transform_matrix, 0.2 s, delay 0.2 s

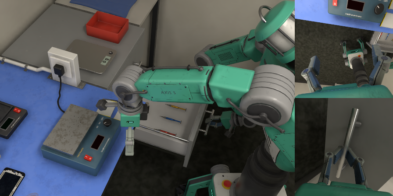R 149 -377 72, 78 -30 -55, 51 -20 83, 4. L 540 84 582, 0 0 -100, 0 -100 0, 116. Base. Camera 548 721 1450, -5 -67 -74, -100 2 5
right matrix: 0.365 0.514 0.776 0.149 0.931 -0.202 -0.303 -0.377 0.001 0.834 -0.552 0.072; gripper: 0.004
left matrix: 1.000 0.000 -0.002 0.540 0.000 -1.000 0.002 0.084 -0.002 -0.002 -1.000 0.582; gripper: 0.116
base: 0.000 0.000 0.000

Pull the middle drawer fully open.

right matrix: 0.361 0.519 0.775 0.134 0.933 -0.199 -0.301 -0.371 -0.002 0.832 -0.555 0.075; gripper: 0.000
left matrix: 1.000 0.000 -0.002 0.540 0.000 -1.000 0.004 0.084 -0.002 -0.004 -1.000 0.582
